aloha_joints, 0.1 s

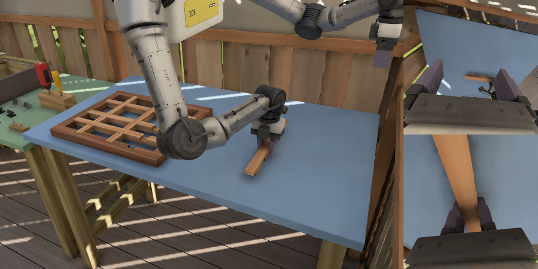R joints 21 17 -68 104 26 -96 -20, 312 -17 884, 0 0 -100, 100 -1 0, 27. L joints 54 24 -41 88 52 -115 41, 583 188 1147, 0 0 -100, 0 -100 0, 94. Torso joints 530. Camera 559 -871 1465, -42 74 -52, 88 47 -5
[0.937, 0.414, -0.722, 1.530, 0.904, -2.010, 0.707, 1.00, 0.375, 0.302, -1.190, 1.821, 0.458, -1.671, -0.350, 0.29, 0.530]

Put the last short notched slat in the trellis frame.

[0.938, 0.414, -0.722, 1.530, 0.904, -2.010, 0.707, 1.00, 0.391, 0.303, -1.173, 1.892, 0.482, -1.747, -0.329, 0.00, 0.530]
